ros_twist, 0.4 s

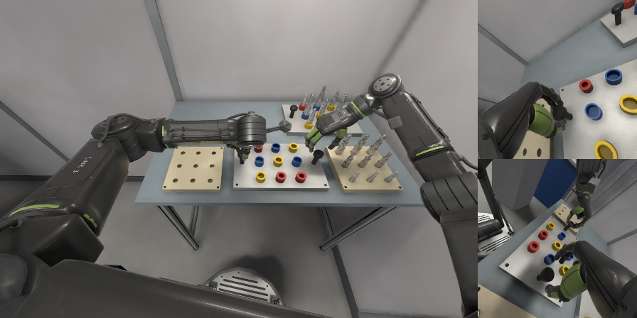R 554 -188 114, 0 1 -100, -24 97 1, 55, tips 15 12 124, 23 82 125, 6 82 125, -10 40 66, -21 39 60. L 505 76 85, 1 0 -100, -88 -47 -1, 27, tips 15 -26 124, 25 -67 126, 6 -68 125, -10 -43 56, -22 -42 51. Base. Camera 101 13 551, 62 12 -78, 18 -98 0

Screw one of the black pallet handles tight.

right_twist: {linear: {x: 0.001, y: 0.000, z: -0.014}, angular: {x: 0.00, y: 0.00, z: 0.04}}
right_gripper: {position: 0.055}
right_thumb: {thumb_x: 0.000, thumb_y: 0.000, thumb_z: 0.000}
right_index: {index_x: 0.000, index_y: 0.000, index_z: 0.000}
right_middle: {middle_x: 0.000, middle_y: 0.000, middle_z: 0.000}
right_ring: {ring_x: 0.000, ring_y: 0.000, ring_z: 0.000}
right_little: {little_x: 0.000, little_y: 0.000, little_z: 0.000}
left_twist: {linear: {x: 0.000, y: 0.000, z: 0.000}, angular: {x: 0.00, y: 0.00, z: 0.00}}
left_gripper: {position: 0.012}
left_thumb: {thumb_x: 0.000, thumb_y: 0.000, thumb_z: 0.000}
left_index: {index_x: 0.000, index_y: 0.000, index_z: 0.000}
left_middle: {middle_x: 0.000, middle_y: 0.000, middle_z: 0.000}
left_ring: {ring_x: 0.000, ring_y: 0.000, ring_z: 0.000}
left_little: {little_x: 0.000, little_y: 0.000, little_z: 0.000}
cmd_vel: {linear: {x: 0.000, y: 0.000}, angular: {z: 0.000}}
